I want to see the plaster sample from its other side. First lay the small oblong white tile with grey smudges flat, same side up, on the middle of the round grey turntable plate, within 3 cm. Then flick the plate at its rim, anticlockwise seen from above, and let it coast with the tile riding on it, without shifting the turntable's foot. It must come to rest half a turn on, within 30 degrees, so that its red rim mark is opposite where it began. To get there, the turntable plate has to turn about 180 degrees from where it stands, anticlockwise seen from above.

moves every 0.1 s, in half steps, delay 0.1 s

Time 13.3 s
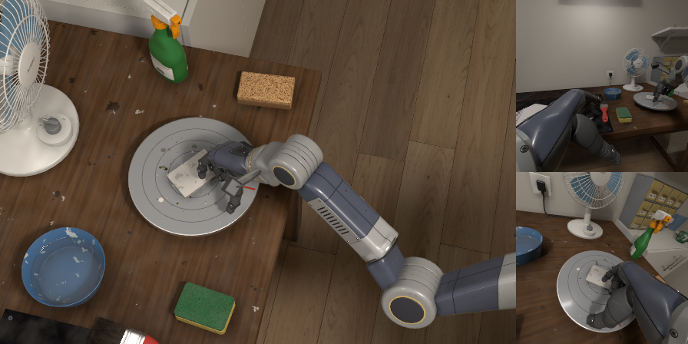C564 R473846404469593480439498580048t515503625i515589625m506544574r490540565l479539559e558843352 L517823309473569567591541494096t515512623i521394624m504394625r487393622l472396602e582871261

R544508425491504505500
R534516442494504503500
R521528466
R508536487
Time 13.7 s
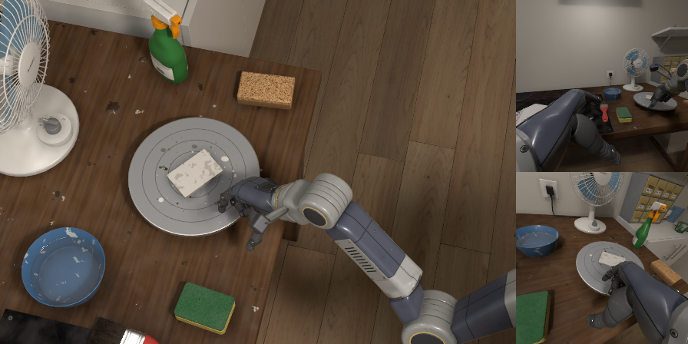C564 R481849389465591476442499581050t515502625i515592626m506544574r490540566l479539559e566852344 L517823309473569567591541494096t515512623i521394624m504394625r487393622l472396602e582871261

R502534498
R502526500
R502514498500500502500
hold
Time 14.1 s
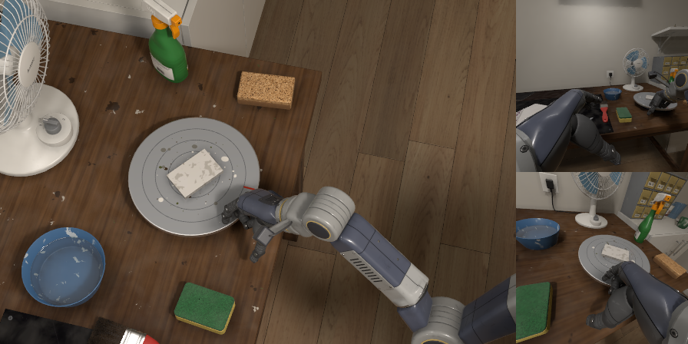C564 R482854388465591476442499581051t515502625i516592626m506544575r490540566l479539559e569854344 L517823309473569567591541494096t515512623i521394624m504394625r487393622l472396602e582871261

hold
Ri499499500
R507508507
R539506538i498499500
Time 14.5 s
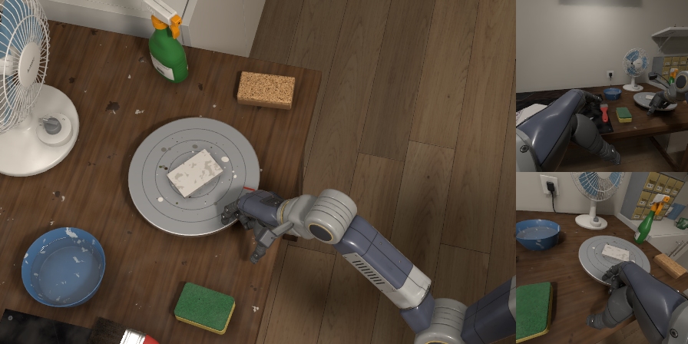C564 R482854388464590477442498581051t515502625i516592626m506544575r490540566l479539559e569855344 L517823309473569567591541494096t515512623i521394624m504394625r487393622l472396602e582871261

R571504576
R569500606e493496537
R549492618
R522476624
